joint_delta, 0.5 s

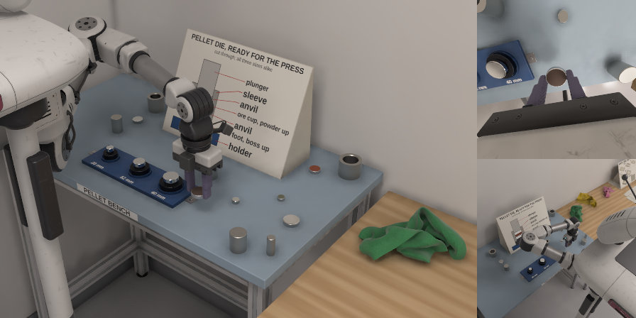R joints -36 104 89 136 80 81 80, 520 -180 77, 2 0 -100, 0 -100 0, 38. Torso joints 631. Base. Camera -449 -1058 992, 66 52 -54, 62 -79 0

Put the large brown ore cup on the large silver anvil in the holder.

R290482485527504519679494 B500500500
